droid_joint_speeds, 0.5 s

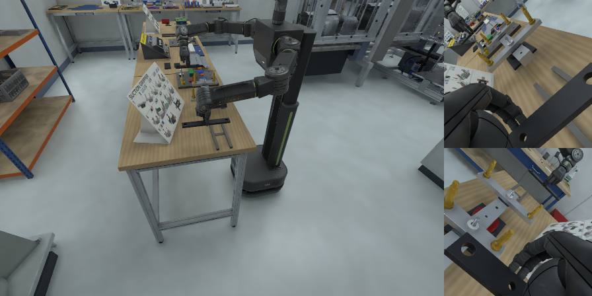R joints 83 55 -84 81 120 -74 -68, 537 -245 1061, 0 0 -100, 2 100 0, 27, tips 13 19 104, 20 58 106, 5 59 105, -9 36 47, -18 35 43. L joints 83 60 -93 66 128 -80 -92, 523 365 1017, 0 0 -100, 3 100 0, 27, tips 13 -19 105, 19 -58 105, 6 -59 105, -9 -36 47, -18 -35 43. Torso joints 806. Base. Camera 655 1177 1595, -19 -71 -67, -97 23 2

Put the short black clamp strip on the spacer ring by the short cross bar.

[0.03, 0.10, 0.01, 0.38, -0.06, 0.07, 0.27, 0.85, 0.000, 0.000, 0.000, 0.000, 0.000, 0.000, 0.000, 0.000, 0.000, 0.000, 0.000, 0.000, 0.000, 0.000, 0.000, 0.00, 0.00, 0.00, 0.00, 0.00, 0.00, 0.00, 0.85, 0.000, 0.000, 0.000, 0.000, 0.000, 0.000, 0.000, 0.000, 0.000, 0.000, 0.000, 0.000, 0.000, 0.000, 0.000, 0.000, 0.001, 0.000, 0.000]
